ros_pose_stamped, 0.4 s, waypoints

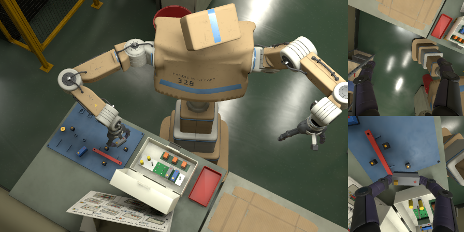R 284 -367 132, 0 0 -100, -68 73 0, 49, tips 0 -34 145, 0 32 146. L 378 373 517, 0 0 -100, 0 -100 0, 126, tips 0 75 146, 0 -74 147. Base. Camera 882 -37 1718, -43 -5 -90, -8 100 -1
right_pose: {position: {x: 0.2839, y: -0.3672, z: 0.1316}, orientation: {x: -0.366, y: 0.931, z: 0.002, w: 0.000}}
right_gripper: {position: 0.0493}
right_thumb: {thumb_x: 0.0000, thumb_y: -0.0339, thumb_z: 0.1454}
right_index: {index_x: 0.0000, index_y: 0.0320, index_z: 0.1461}
left_pose: {position: {x: 0.3784, y: 0.3729, z: 0.5167}, orientation: {x: 1.000, y: 0.000, z: -0.001, w: 0.000}}
left_gripper: {position: 0.1261}
left_thumb: {thumb_x: 0.0000, thumb_y: 0.0745, thumb_z: 0.1460}
left_index: {index_x: 0.0000, index_y: -0.0741, index_z: 0.1465}
base: {forward: 0.0000, left: 0.0000, turn_left: 0.000}

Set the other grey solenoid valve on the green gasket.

right_pose: {position: {x: 0.3478, y: -0.2429, z: 0.1464}, orientation: {x: -0.471, y: 0.882, z: 0.006, w: 0.001}}
right_gripper: {position: 0.0340}
right_thumb: {thumb_x: 0.0000, thumb_y: -0.0078, thumb_z: 0.1374}
right_index: {index_x: 0.0000, index_y: -0.0050, index_z: 0.1321}
left_pose: {position: {x: 0.3784, y: 0.3743, z: 0.5167}, orientation: {x: 1.000, y: 0.000, z: 0.000, w: 0.001}}
